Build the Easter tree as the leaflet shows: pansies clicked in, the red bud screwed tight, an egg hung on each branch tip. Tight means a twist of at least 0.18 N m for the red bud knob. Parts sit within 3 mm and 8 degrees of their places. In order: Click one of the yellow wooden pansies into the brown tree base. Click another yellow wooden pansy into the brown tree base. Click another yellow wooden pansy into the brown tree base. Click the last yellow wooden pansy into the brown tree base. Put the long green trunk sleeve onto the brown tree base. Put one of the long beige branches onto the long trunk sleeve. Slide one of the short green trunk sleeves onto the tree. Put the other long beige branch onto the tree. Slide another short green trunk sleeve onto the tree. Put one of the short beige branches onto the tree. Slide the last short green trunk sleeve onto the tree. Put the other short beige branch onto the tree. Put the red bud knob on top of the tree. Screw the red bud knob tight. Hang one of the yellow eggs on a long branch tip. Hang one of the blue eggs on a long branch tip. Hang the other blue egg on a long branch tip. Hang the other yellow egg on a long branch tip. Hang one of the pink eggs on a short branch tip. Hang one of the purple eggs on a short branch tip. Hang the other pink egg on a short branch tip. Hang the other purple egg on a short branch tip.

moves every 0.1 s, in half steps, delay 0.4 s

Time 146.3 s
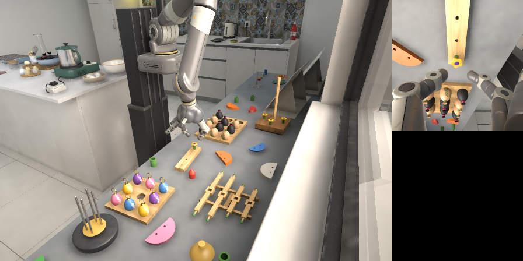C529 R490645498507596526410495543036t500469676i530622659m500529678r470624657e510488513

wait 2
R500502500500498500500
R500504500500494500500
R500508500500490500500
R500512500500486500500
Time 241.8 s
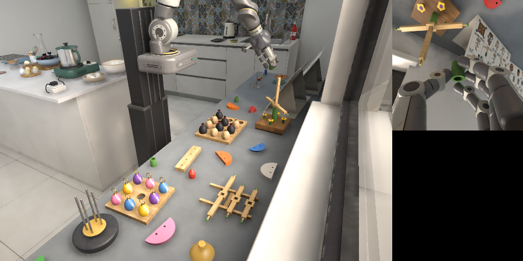C529 R594583572551585509492494600023t500476676i530508677m500523678r470503677e492450569

R511504464
R509508468
R508508474
R506508481
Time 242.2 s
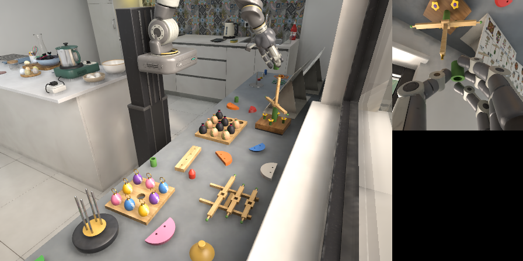C529 R596581561551585509492494600024t500476676i530508677m500523679r470503677e492451564

R503506488
R502504493
R502500496
hold
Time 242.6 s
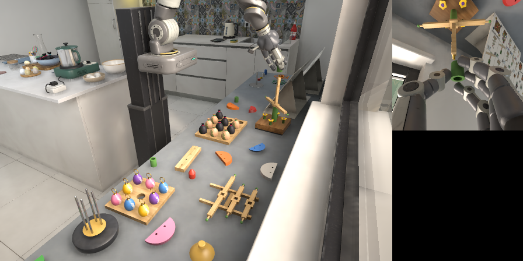C529 R597582556551585509492494600024t500476676i530508677m500523679r470503677e494452560

R500500500
hold
hold
R500502500
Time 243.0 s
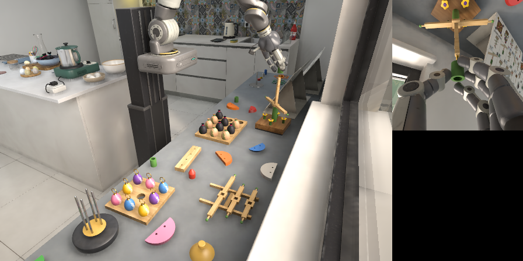C529 R598583554551585509492495600024t500476676i530508677m500523679r470503677e494453560

R500506500
R498510501
R498514501
R499516498
R499518498
R500518500
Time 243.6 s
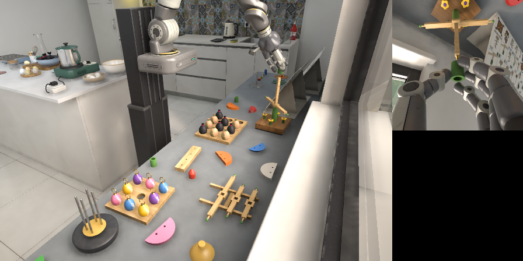C529 R598584554551585509492495600024t500476676i530508677m500523679r470503677e495453559

R498518501
R498518501
R498518501
R500518500
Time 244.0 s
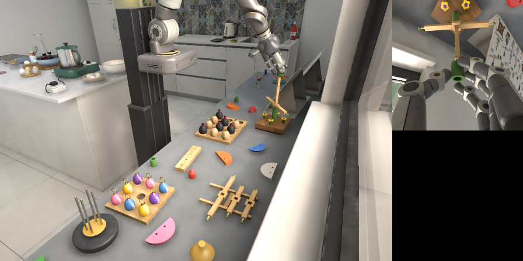C529 R598588555551585509492494600024t500476676i530508677m500523679r470503677e497455556

R499518498
R498518501
R498516501
R502514499
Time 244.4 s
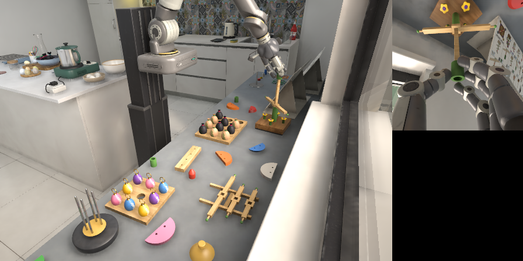C529 R598592555551585509492495600024t500476676i530508677m500523679r470503677e499457552

R502514499
R500510497
R500506500
hold
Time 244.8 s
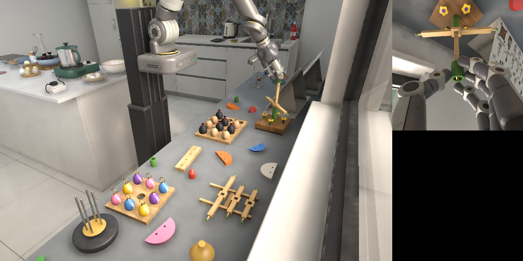C529 R598596555551585509492495600024t500476676i530508677m500523679r470503677e501459549

hold
hold
hold
R500502500
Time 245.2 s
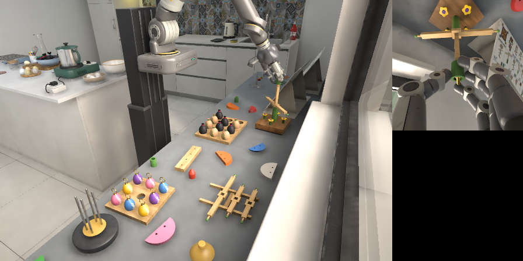C529 R598598555551585509492495600023t500476676i530508677m500523679r470503677e502460547

R500504500
R500508500
R500512500
R500518500
R500522500
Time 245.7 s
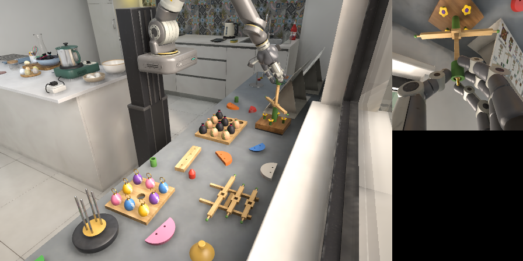C529 R598598555551585509492495600024t500476676i530508677m500523679r470503677e502460546

R500526500
R501528502
R500532500
R500534500
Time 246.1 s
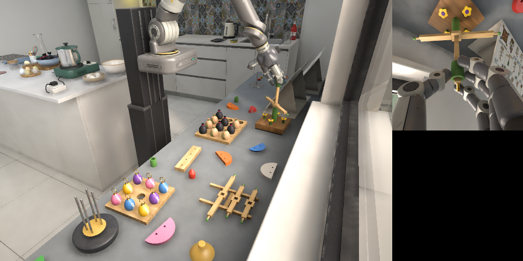C529 R598602555551585509492495600024t500476676i530508677m500523679r470503677e504463542

R500534500
R500532500
R500532500
R500532500
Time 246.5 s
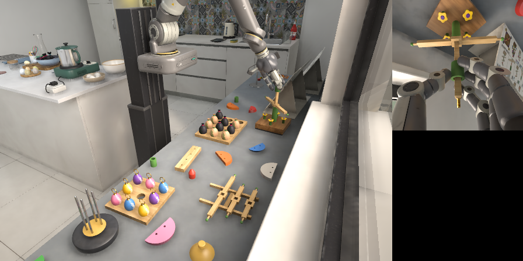C529 R598609555551585509492495600023t500476676i530508677m500523679r470503677e507468535

R500530500
R500526500
R500522500
R499518498
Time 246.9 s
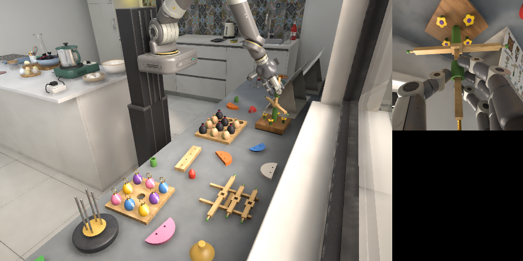C529 R598616555551585509492495600023t500476676i530508677m500523679r470503677e511475528

R499514498
R500512500
R500508500
R500506500
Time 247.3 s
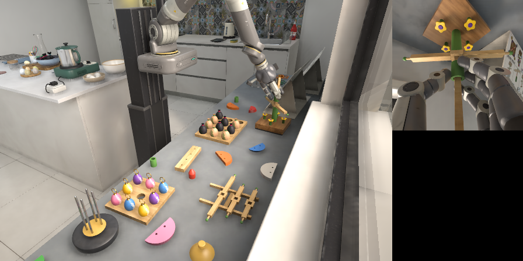C529 R598621555551585509492495600023t500476676i530508677m500523679r470503677e513480524

hold
hold
R498500501
hold
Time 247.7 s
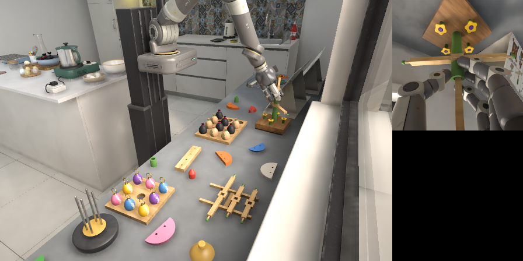C529 R598623554551585509492495600023t500476676i530508677m500523679r470503677e513482522

hold
R500502500
R500504500
R500504500
R500504500
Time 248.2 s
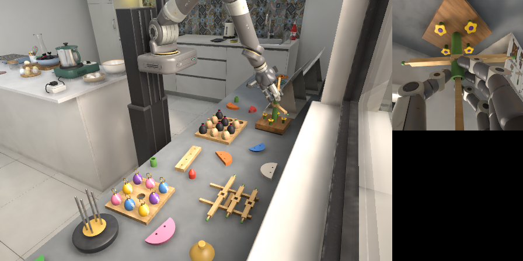C529 R598624555551585509492495600023t500476676i530508677m500523679r470503677e513482522

hold
hold
hold
Rt500501500m500498499
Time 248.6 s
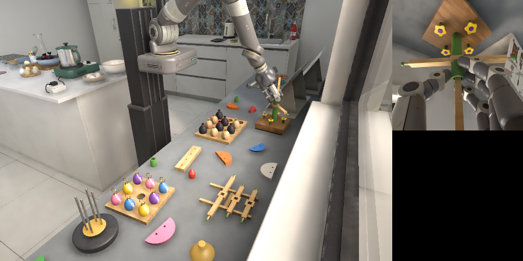C529 R598624555551585509492495600023t500476676i530508677m500523679r470503677e514483522

Rt500501500m500499500
Rt500498500i500502500m500502500r500502500
Rt500497500i500503500m500503500r500503500
Rt500495500i500505500m500504500r500505500
Rt500492500i500513501m500507500r500513501
Rt500490499i500517500m500510499r500518500
Rt500494499i500517500m500506499r500516500
Rt500498499m500501499r500516500
Rt500501500m500498500r500511501
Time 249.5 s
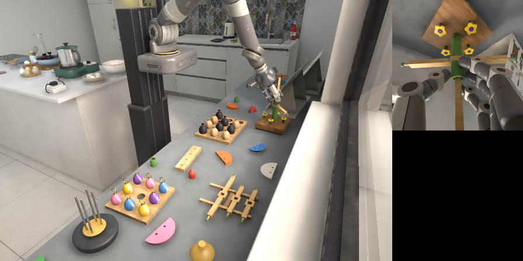C529 R598625555551585509492495600030t500473676i530512677m500526679r470507677e514483521

hold
hold
R494500499
R486496498
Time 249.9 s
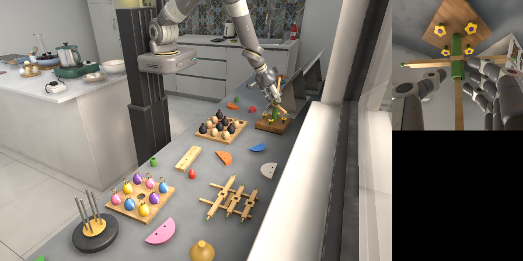C529 R598625555551585509492495600043t500466675i530529678m500533678r470526678e514483521

R474492495
R463490490e466496471
R449488485501502502500e453496463
R442486478502504503500e450486472
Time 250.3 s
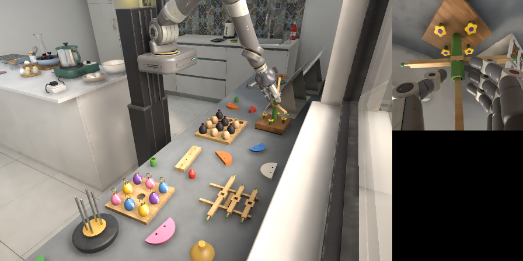C529 R597625555551585509492495600041t500467676i530530678m500531678r470530678e513483521

R437486462500510507500e454470494
R434490444500518510500e458458514
R437494432499522513500e467454529
R438494426499524516500e477452539
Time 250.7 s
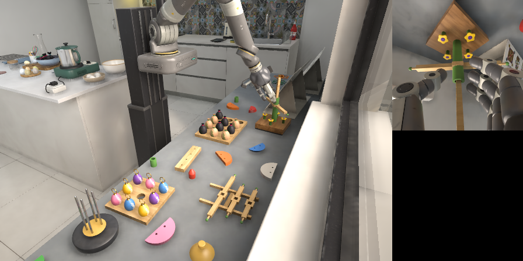C529 R587622552551586508493494600041t500467676i530530678m500531678r470531678e503481515

R440496422500528517500e486454548
R443496423502532516500e498458554
R450500425503534515500e508466554
R458504429504536512500e517478550
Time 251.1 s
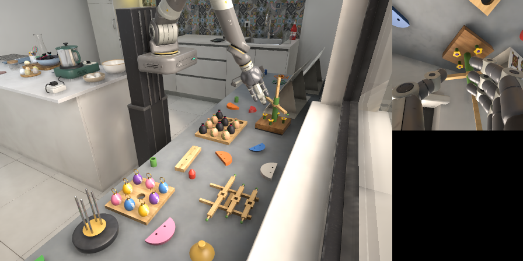C529 R573620539545589502507494600041t500467676i530530678m500531678r470531678e495472519

R467506435504536509500
R473508440503536508500
R478512444505536506500
R481514447505536506500
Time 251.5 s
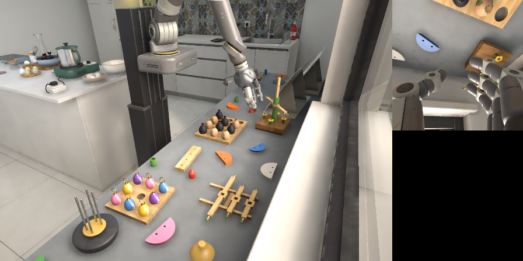C529 R560620523535594495532494595041t500467676i530530678m500531678r470531678e495465528

R481514447504536505500
R479514448504536505500
R475514446505536506500
R478510444505536506500
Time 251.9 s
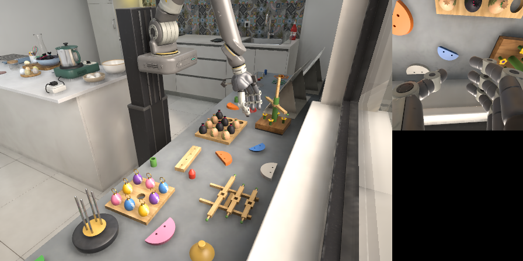C529 R554622508527596490559492580041t500467676i530530678m500531678r470531678e504465538

R480510445504536505500
R479512448504536505500
R478512447505536504500e533528501
R480510445505536504500e532528496
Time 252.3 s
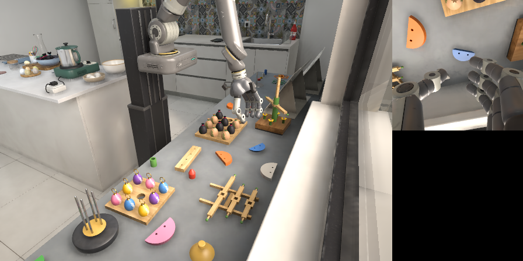C529 R549625498521597488577491563041t500467676i530530678m500531678r470531678e514469543

R480510445505536506500e532532496
R481512444505536506500e532536493
R481514444505536504500e531540487
R477516442505536504500e525542479
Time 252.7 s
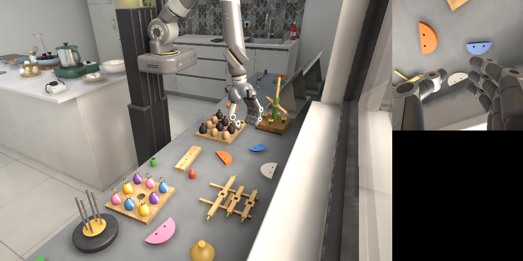C529 R544627486515598487592491539041t500467676i530530678m500531678r470531678e521475544

R474520435505536504500e519544469
R472522429506534501500e516548458
R470528425506534501500e510552450
R467532425504536499500
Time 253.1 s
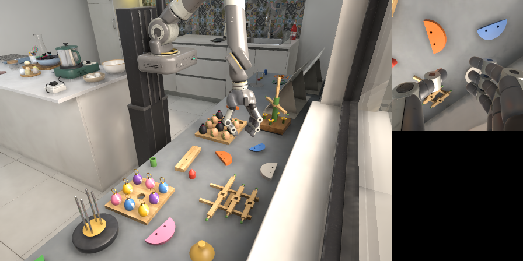C529 R539630472507599488599494508041t500467676i530530678m500531678r470531678e527484540

R466534423504534499500
R468534427504530499500
R473532433502526499500
R475528439502524499500
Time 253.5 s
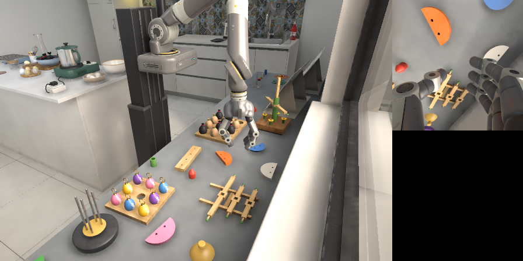C529 R533635458503600491599496485041t500467676i530530678m500531678r470531678e530495530

R478528449502520499500
R481530457502516499500
R487532472500510497500
R491534484499506498500
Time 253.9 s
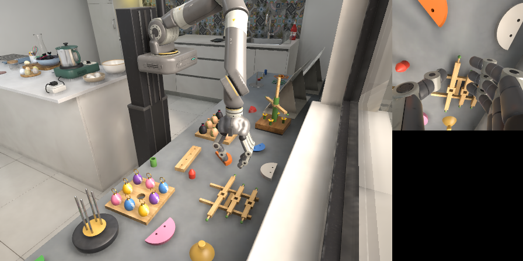C529 R526643443502600494593496463041t500467676i530530678m500531678r470531678e528507518

R494530492
R498524497
R499518496
R499512496
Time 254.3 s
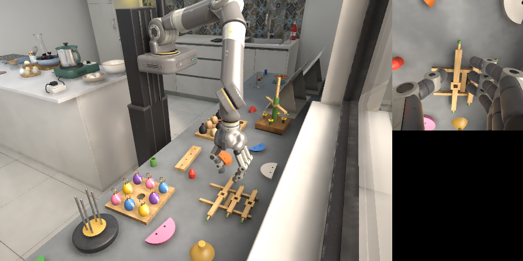C529 R522651434502600495588496452041t500467676i530530678m500531678r470531678e526516511

R499506498
hold
hold
hold
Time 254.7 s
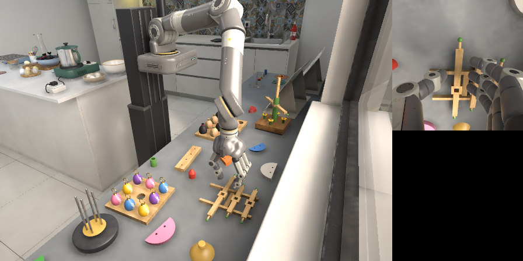C529 R522655434502600495588496452041t500467676i530530678m500531678r470531678e525519510

R504502502t500504500i500497501m500496500r500495500
R505504504i500496501m500495500
R502506503t500505500r500495500
R501506502t500504500i500494500m500495500r500495500
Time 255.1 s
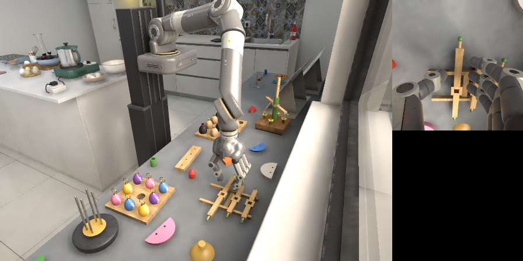C529 R522655434502600495588496452040t500467676i530530678m500531678r470531678e525519510

R500508500t500504500m500496500
R500508500t500501500i500498500m500499500r500498500
R500510500t500505499i500497499m500498500r500497499
R500510500t500501500i500499500m500499500r500499500
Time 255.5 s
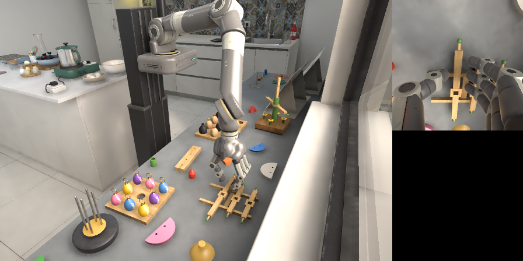C529 R522656434502600495588496452031t500472676i530526678m500526678r470525678e526520510

R500510500t500505499i500497499m500497499r500497499
R502510499t500500501i500500501m500499500r500501500
R500508500t500502500i500499500m500499500r500499500
R500508500500502500500t500499501i500501501m500500501r500501501
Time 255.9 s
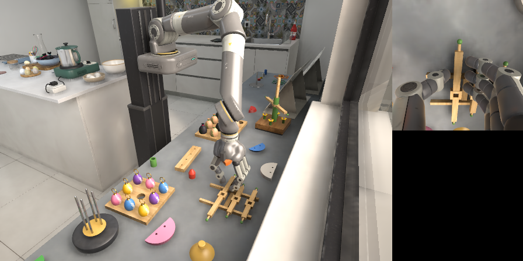C529 R522659434502600495588496452025t500475675i530523678m500523678r470522678e526522509

Ri500500499r500501500
R500504500i500501500r500501500
hold
hold
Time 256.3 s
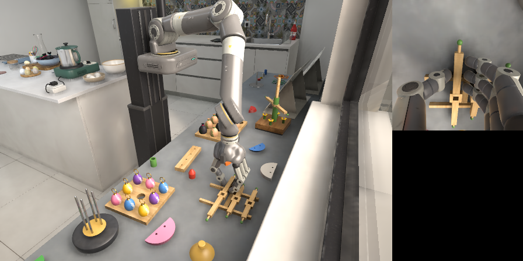C529 R523661434502600495588496452023t500476676i530522678m500522678r470522678e526523509

hold
Rt500505500i500495500m500494500r500495500
hold
Rt500505500i500495500m500494500
Rt500505500i500495500m500494500r500495500
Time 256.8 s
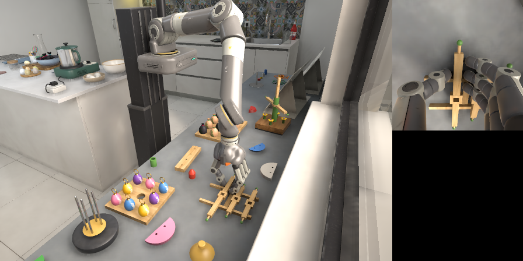C529 R523661434502600495587496452023t500475676i530523678m500522678r470522678e526524509

Rt500502500i500495500m500498500r500495500
Rt500500499i500494500m500499499r500495500
Rt500504498i500498499m500497498r500499499
Rt500510496i500497498m500494498r500498498
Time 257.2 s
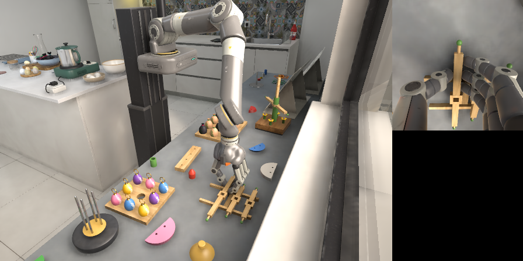C529 R523661434502600495587496452014t500480676i530517678m500517679r470518678e526524509

Rt500515495i500496498m500492498r500496498
Rt500516495i500494498r500494498
Rt500514495m500492497
Rm500491497
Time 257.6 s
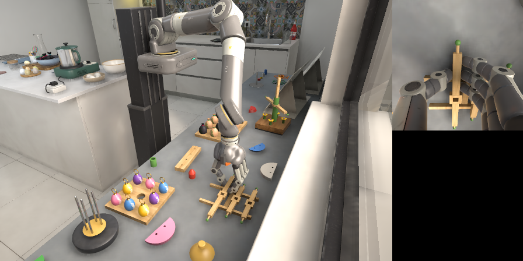C529 R523661434502600495587496452012t500480676i530515678m500515678r470516678e526524509

Ri500493497
R500498500
hold
R500494500
R498492501
R500488500e493486498
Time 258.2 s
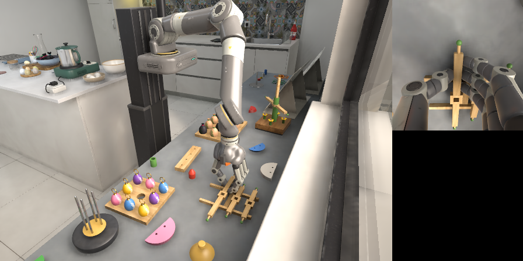C529 R522661434502600495587496452011t500482676i530516678m500516678r470516678e526524509

R500484500e494484499
R500480500
R500478500
R500484500
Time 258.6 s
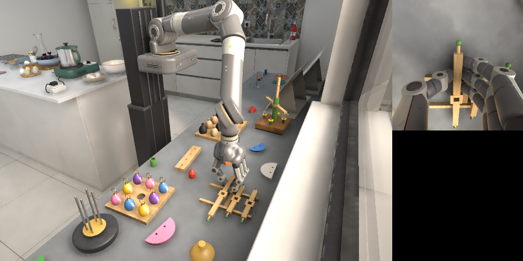C529 R522660434502600495587496452011t500482676i530515678m500516678r470516678e525522509

R500492500
hold
hold
R500494503500498500500
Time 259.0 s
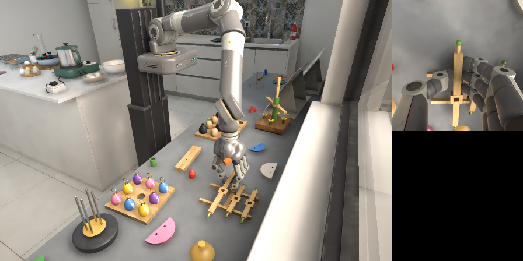C529 R522656434502600495587496452011t500482676i530515678m500516678r470516678e525519510

R499486506
R500474510499496498500
R499464513499492498500
R499452516498490497500
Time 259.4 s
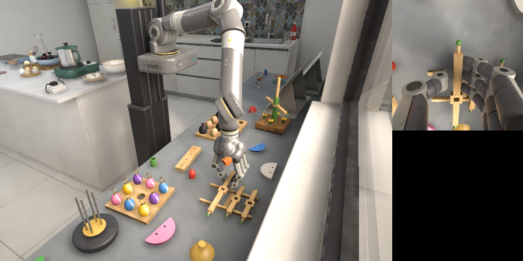C529 R522655434502600495588496452011t500482676i530515678m500516678r470516678e525518510

R500440520498488497500
R504428532499484498500
R506424545499478498500
R513430555499470498500i500494498m500490496r500492497
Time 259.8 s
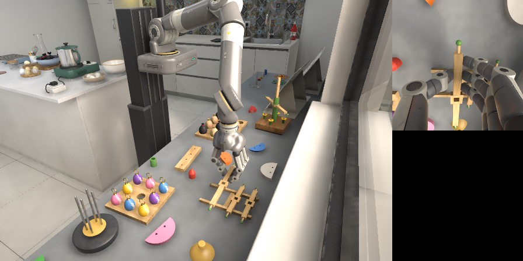C529 R522647437504600494590494457011t500482676i530515678m500516678r470516678e525510513

R521440559502466499500
R526450563503464500500
R527456564501462502500e490446544
R529456563501462502500
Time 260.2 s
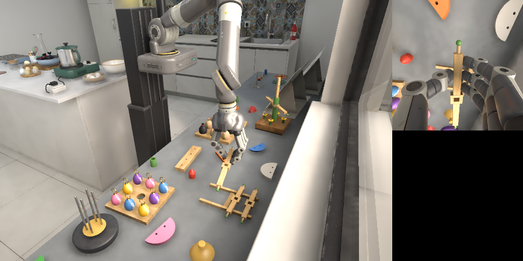C529 R524631446507599492596491473011t500482676i530515678m500516678r470516678e523494522

R527454560501464502500
R530456560501464502500
R531456559500464500500
R528456559502464499500
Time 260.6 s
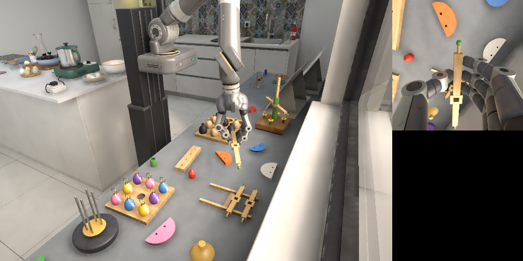C529 R530620460509599495600491501010t500482676i530516678m500515678r470516678e521482533

R526458558503464500500
R527456560501464502500
R529454563501464502500
R529456563500464500500
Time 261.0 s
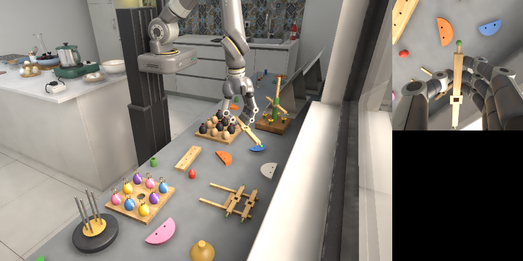C529 R537611473510599498595491528010t500482676i530516678m500515678r470516678e518472544

R527458560500464500500
R528460559501464502500e467472532
R530462560503464500500e467474529
R531466562503464500500e474478529
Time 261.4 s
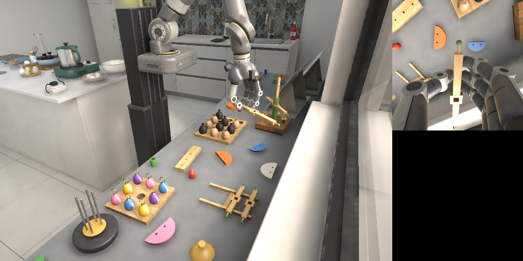C529 R543601487510599500584491554010t500482676i530516678m500515678r470516678e513464554

R532468561500464500500
R533472562500464500500
R535476564501464502500
R539482563501462502500
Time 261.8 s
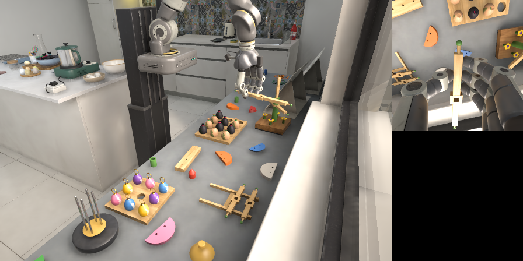C529 R550592500509600504566491575010t500482676i530516678m500515678r470516678e506458562

R543488565502462499500
R541490566502464499500
R540490568500466500500
R537494564500466500500
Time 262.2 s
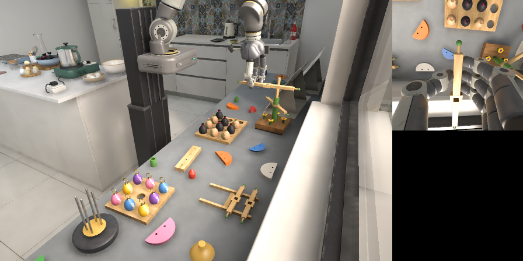C529 R559587515507600506539492592010t500482676i530516678m500515678r470516678e503455567

R535498561502468499500
R533500555502470499500
R531498552502474499500
R528498549500476500500
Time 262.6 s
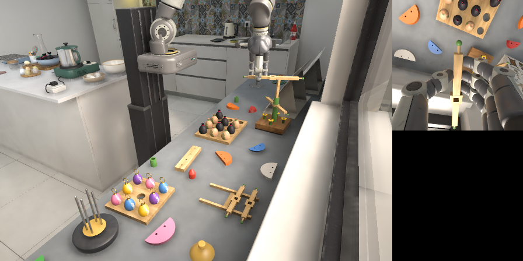C529 R568585530505600508513492599010t500482676i530516678m500515678r470516678e503455572

R528498544500478500500
R527500540502482499500
R527502537502486499500
R524506532500492500500
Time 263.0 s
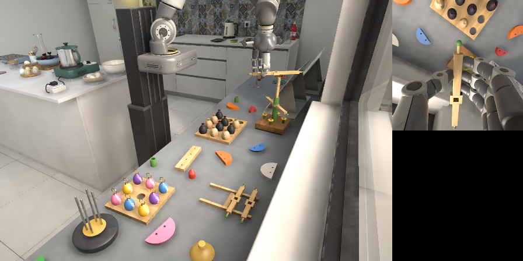C529 R575585541504600509493491599010t500482676i530516678m500515678r470516678e505456575

R522506526
R519506519
R514506512502500499500
R510504510
